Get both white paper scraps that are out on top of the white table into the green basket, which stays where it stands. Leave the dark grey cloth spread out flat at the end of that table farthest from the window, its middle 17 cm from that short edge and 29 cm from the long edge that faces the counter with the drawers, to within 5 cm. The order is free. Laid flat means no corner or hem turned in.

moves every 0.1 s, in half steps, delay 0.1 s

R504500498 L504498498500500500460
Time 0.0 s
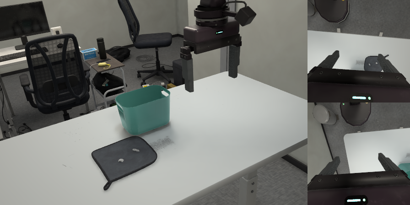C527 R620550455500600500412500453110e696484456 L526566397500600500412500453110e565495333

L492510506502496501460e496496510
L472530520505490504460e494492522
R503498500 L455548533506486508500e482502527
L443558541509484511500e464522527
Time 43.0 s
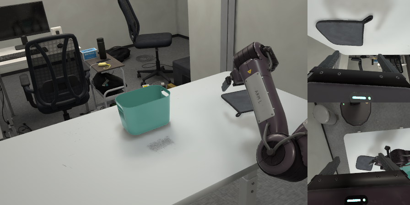C527 R620550455500600500412500453110e696484456 L567611488490568573401501486110e561602373

hold
hold
hold
hold
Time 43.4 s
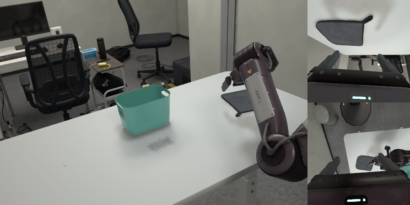C527 R620550455500600500412500453110e696484456 L567611488490568573401501486110e561602373

done
